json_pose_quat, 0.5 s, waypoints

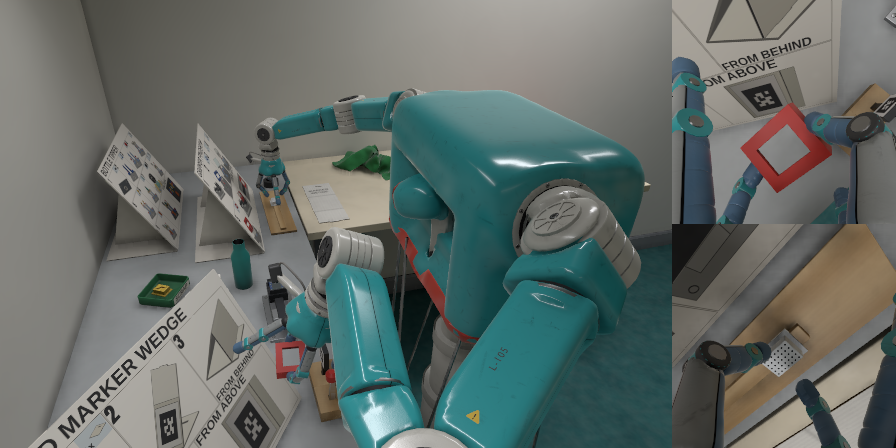R 350 -729 53, -1 -1 -100, -100 -9 1, 33, tips 0 -23 122, 96 0 109, 0 23 122, -97 0 108. L 365 147 193, 39 -16 -91, -5 -99 15, 47, tips 0 30 122, 83 0 119, 0 -30 122, -75 0 122. Base. Camera 381 659 716, -15 -86 -50, -98 18 -1
{"right": {"position": [0.350, -0.729, 0.053], "rotation": [0.008, 0.737, -0.676, 0.002], "gripper": 0.033, "thumb": [0.000, -0.023, 0.122], "index": [0.096, 0.000, 0.109], "middle": [0.000, 0.023, 0.122], "ring": [-0.097, 0.000, 0.108]}, "left": {"position": [0.365, 0.147, 0.193], "rotation": [0.078, 0.976, -0.008, 0.201], "gripper": 0.047, "thumb": [0.000, 0.030, 0.122], "index": [0.083, 0.000, 0.119], "middle": [0.000, -0.030, 0.122], "ring": [-0.075, 0.000, 0.122]}, "base": [0.000, 0.000, 0.000]}

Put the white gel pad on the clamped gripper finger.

{"right": {"position": [0.351, -0.727, 0.033], "rotation": [0.008, 0.737, -0.676, 0.003], "gripper": 0.036, "thumb": [0.000, -0.025, 0.123], "index": [0.097, 0.000, 0.109], "middle": [0.000, 0.025, 0.123], "ring": [-0.096, 0.000, 0.109]}, "left": {"rotation": [0.078, 0.977, -0.008, 0.200], "gripper": 0.032, "thumb": [0.000, -0.004, 0.102], "index": [0.085, 0.000, 0.117], "middle": [0.000, 0.017, 0.087], "ring": [-0.075, 0.000, 0.121]}, "base": [0.000, 0.000, -0.001]}
